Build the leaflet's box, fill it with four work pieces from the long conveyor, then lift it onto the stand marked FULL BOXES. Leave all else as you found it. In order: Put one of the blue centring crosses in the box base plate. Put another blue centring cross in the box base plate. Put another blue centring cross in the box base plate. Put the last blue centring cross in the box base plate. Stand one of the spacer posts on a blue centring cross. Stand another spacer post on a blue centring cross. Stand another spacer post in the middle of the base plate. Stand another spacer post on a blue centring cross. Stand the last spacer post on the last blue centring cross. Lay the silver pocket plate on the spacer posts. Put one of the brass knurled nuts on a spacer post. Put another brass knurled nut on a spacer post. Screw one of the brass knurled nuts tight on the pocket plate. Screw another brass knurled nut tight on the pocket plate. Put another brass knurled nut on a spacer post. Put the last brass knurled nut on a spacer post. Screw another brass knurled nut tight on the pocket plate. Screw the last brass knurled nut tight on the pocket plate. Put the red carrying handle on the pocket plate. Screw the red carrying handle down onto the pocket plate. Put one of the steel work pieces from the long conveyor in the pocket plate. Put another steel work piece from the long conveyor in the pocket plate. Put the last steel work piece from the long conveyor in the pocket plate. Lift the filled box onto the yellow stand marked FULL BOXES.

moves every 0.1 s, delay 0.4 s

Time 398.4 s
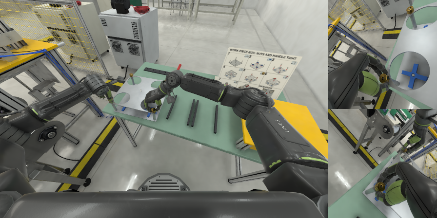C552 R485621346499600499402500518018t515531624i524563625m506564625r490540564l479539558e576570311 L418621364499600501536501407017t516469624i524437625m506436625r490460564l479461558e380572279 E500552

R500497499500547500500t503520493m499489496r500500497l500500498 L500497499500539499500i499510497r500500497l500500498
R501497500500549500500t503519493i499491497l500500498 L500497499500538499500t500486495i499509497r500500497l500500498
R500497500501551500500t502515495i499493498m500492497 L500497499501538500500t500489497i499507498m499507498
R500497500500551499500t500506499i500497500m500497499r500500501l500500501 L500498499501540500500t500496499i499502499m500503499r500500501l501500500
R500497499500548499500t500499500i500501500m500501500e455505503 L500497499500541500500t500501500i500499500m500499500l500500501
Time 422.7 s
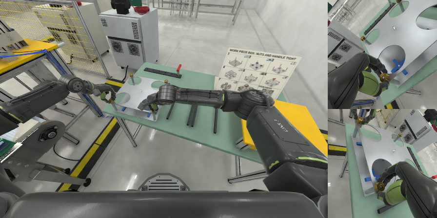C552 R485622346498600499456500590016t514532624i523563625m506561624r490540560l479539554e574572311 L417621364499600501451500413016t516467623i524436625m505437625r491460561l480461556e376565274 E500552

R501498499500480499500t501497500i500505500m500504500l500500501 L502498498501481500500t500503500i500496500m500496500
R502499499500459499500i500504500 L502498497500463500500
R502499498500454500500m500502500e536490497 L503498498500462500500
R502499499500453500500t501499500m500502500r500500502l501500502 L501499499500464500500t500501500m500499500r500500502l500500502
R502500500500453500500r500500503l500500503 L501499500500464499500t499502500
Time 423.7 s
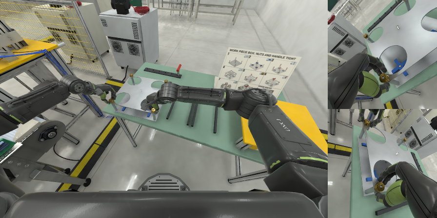C552 R485622346499600499427500568027t514526624i524568625m506567625r490540563l479539557e577569311 L418621364500600501478501402026t515473624i524432625m506432625r491460563l479460557e376565274 E500552

R501499499500461501500 L501499500500447500500t500496500
R500499499500481501500t500504500i500495500m500495500 L501499499499474500500t500494500i500505500m500505500
R501499499500513501500t500503499i500499499m500499499 L501499498499517501500t500496499i500501499m500501499
R502499498500532499500t501508497i499497498m500497498r500500498l501500499e514487499 L500499497499544501500t501488497i499504499m500505498r500499498l500500498
R501499497500537499500t502513496i499494498m500495498r500500497l501500497 L500499496500552501500t501481493i499507497m500508496r500500497l501500497
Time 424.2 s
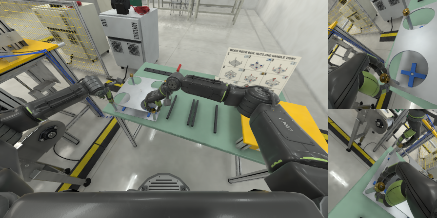C552 R485621347499600499400499509023t515527625i524566625m506566626r490541566l478539559e576569311 L418621365500600502556502417024t515473625i524435625m506434626r490460566l479461559e381569281 E500552

R500498498500538500500t503517495i498490498m500491497e505501498 L501498498500550500500i498509497r500500497
R500497499500538501500t504521493i498489497m499489496r500500497l501500497 L501498499500544500500t500485495m500509496r500500497l501499498
R500498499500540501500m499490496r500500497 L501498499501540500500r500500497l501500498
R500497499501544500500i499489497l500500498 L501498499501538500500t500483494i499510497m500509496r500500497l500500498
R500497499501547500500t503518494i499490497m500492497r499500497l500500498 L501498499500537500500r500500497l500500498
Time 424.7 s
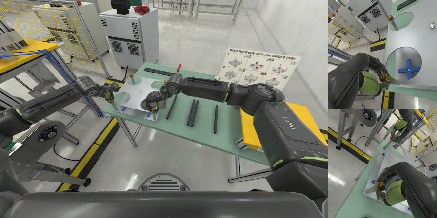C552 R485622346499600499409500542017t514532624i524564625m506563625r490541563l479539557e578566311 L418621364499600501513501401016t516467623i524436625m506436625r490460563l479461557e378568277 E500552

R500497499500548500500t503517494m500493497l500500498 L501498499500537500500i499509497l500500498
R500497500500548500500t502509498i499496499m500496499r500500499l500500499 L501498499501540500500t500491498i499504499m500505499r500500499l500500499
R499497500500548499500t500501500i500501500m499500500r501500502l500500501e456509503 L501498499501542500500t501500500i499500500m499500500r500500501l500500501
R500497499500539499500t500498500i500503500m500502500 L501498499500535500500t500502500i500497500m500498500
R500497499500520499500t501497500i500505500m500504500 L502498499500519500500t500503500i500496500m500496500
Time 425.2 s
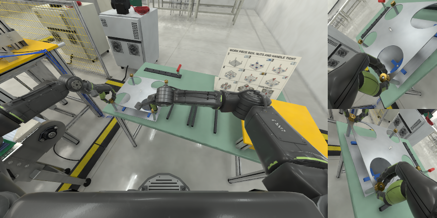C552 R485622346498600499466500594016t514532624i524563625m506562625r490540559l479539554e572572311 L417622364499600501443500418016t516468624i524437625m506436625r490460559l479460554e376566274 E500552

Rm500504499
Ri500502500 Li500499500m500499500
Rm500501500
Rt500499500m500501501r499500502l500500502 Li500501500
Rm501501501 L500499499
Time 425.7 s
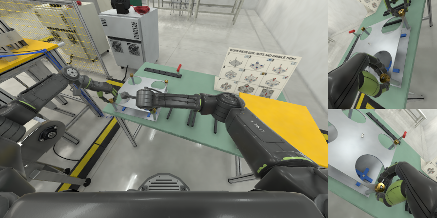C552 R485622346498600499527501596023t514527624i524567625m506565625r491540561l479539554e556576312 L418621364500600502409501459023t516471624i524434625m506433625r490460560l478460554e383569283 E500552

Rt500498500i500501500m501502500r499500503 L500499499t499501500i500499500m500499500r500500502l500500502
Rr500500502l500500502 L500499499t499502500
Rt501499500m500501500r500500502 L500499499t499503500r500500502
Rr500500502l500500502 Lr500500502l500500502
Rl500500502 Li500499500r500500502
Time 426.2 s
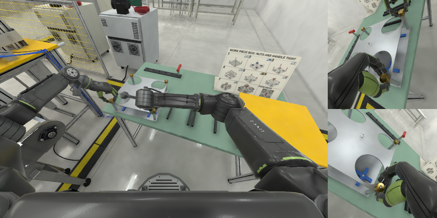C552 R484622346498600499527501596027t514526624i524568625m506568625r490540563l479539556e555576312 L418621364500600502409500459024t516472624i524434625m506433625r490460561l478460555e383569283 E500552

R501499499500499500500 L501499499500498500500r500500502l500500502
R501499499500486500500 L501499499500485500500r500500502
R502499499500470500500 L501498499500469500500e485492481
R502499499501463501500 L502497498500463500500r500500502l501501501
R502499499501461501500e533491498 L503497498501464500500
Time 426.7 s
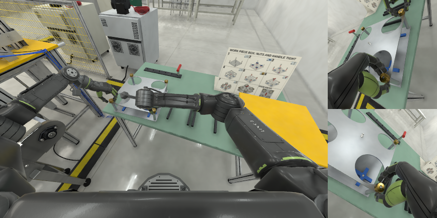C552 R484622346498600499526501597029t515525624i524569625m506569625r490540566l478539559e555576312 L417622364500600501409500458028t515475624i524432625m506432625r490460564l478460558e383569283 E500552

R502500499500461500500 L502499498501466499500
R501499499500461500500 L501499499500467499500
R501499499500462501500 L501499499499467499500
R501499500500464501500 L502499500500465499500
R502499500500466501500 L502498500500462500500
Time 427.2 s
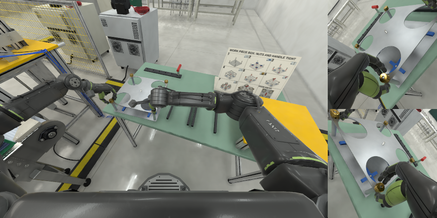C552 R485622346499600499470500595029t515525624i524569625m506569625r490540566l478539559e568574312 L418621365499600502445501417028t515475624i524432625m506432625r490460566l479461560e377566275 E500552

R501499499500469501500t500505500i500496500m500496500 L502498500500460500500t500497500i500503500m500504500
R502499499500470501500m500495500 L502498500500456500500t500496500
R501499499500473501500t500505500i500496500m500495500 L502499500500458500500i500503500m500504500e518508524
R501499499500493501500t500504500i500496500m500496500 L501499500500488501500t500497500i500503500m500499500
R501499499500515500500t500508497i499496499m500497498r500500499l501500499e501494501 L500499498500524501500t500497501i500503501
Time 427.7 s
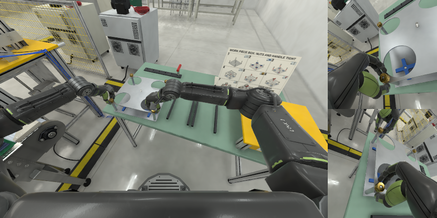C552 R485621346499600499414499551027t515526624i524568625m506568625r490540566l478539559e578569310 L418621365500600501515501401027t515474624i524432625m506433625r490460566l479461560e377567276 E500552

R501499498500527499500t501518494i499493498m500493497r500500497l501500497 L499499497500541501500t500502501i500503501m500499500
R500499498500531500500t502521492i498491496m500490495 L499499497500542500500t500493498i499502499m500505499r500500499l500500499
R500498499500533500500t502517494i499492497m500491496r500500497l501500497 L500499499500540500500t501482494i498507497m500510497r500500497l500500497
R500498500500534500500t504518494i499492497r500500497 L501499500500537500500t502479492i498510496m500511496l501500497
R500498500500536500500m499490496l500500498 L501498500501534500500t501482494m500509497r500500497
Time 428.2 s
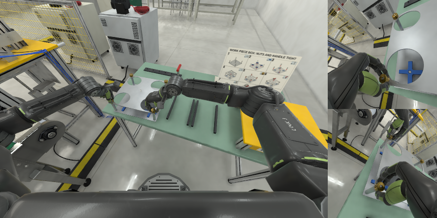C552 R484622346498600499411499546018t515531624i524564625m506564625r490540565l479539559e578568310 L418621364499600502524502403021t516470625i524437626m506434625r490460566l479461560e379568279 E500552

R500497500500538500500t504519493r500500497l500500498 L501498500501533500500t501481494i499510497m500509497r500500497l501499497
R500497500500539500500l500500498e471506505 L501498500500534500500
R500497500501539500500t503515495i498494498m500493497 L501498500500534500500t500485495i499508498m500507497r500500498
R500497500500539499500t502506498i499498499m500498499r500500501l500500501 L501498499501537500500t500494498i500503499m500503499r500500501l500501501
R500497500500536499500t501499500i500501500m500501500e465504502 L501498499501536500500t500501500i500499500m500499500e516504522
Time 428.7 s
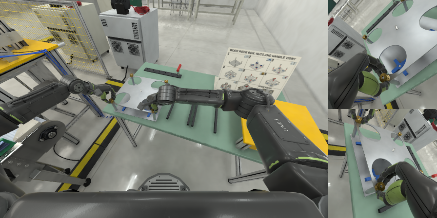C552 R485622346498600498456501590016t514532624i524563624m506563624r490540561l479539555e574571311 L417622365499600502456501410017t516468624i523436625m506437625r491460563l479461556e376565274 E500552

R501497500500511499500t501497500i500503500m500503500 L502498499500511500500t500503500i500497500m500497500
R502498499500481500500i500504500m500503500 L502498499500479501500t500503500i499496500m500496500l500500501
R503498498500465500500i500502500 L502498497500465500500
R502499498501461500500t501500500 L502498497500464499500i500499500
R501500499501460500500i500499500e529491497 L501499499500466500500t499501500m500499500r500500502l500500501
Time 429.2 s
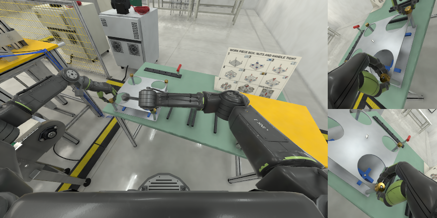C552 R484622346498600499520501598019t513530624i524564624m506564625r490540560l479539554e558574313 L418621365500600502412501452020t517471624i524436625m506437625r491460562l479461556e381568281 E500552

R501500500500460500500 L501499500500467500500t499502500i501500500m500499500l500500502
R501499500500462500500t500499500i500501500m500501500r500500502l500500502 L502499500500467499500i500499500m500499500
R501500499500464501500t500498501i500502501r500501504 L502499499500466499500i500499500r499500502l500500502
R501499499500466501500i500502501m500501501 L501499499500462500500
R501499499500468501500t501504501i500498501m500496501r500500504l501500504 L501498500500459500500t499496500i500504500m500504500r500499501
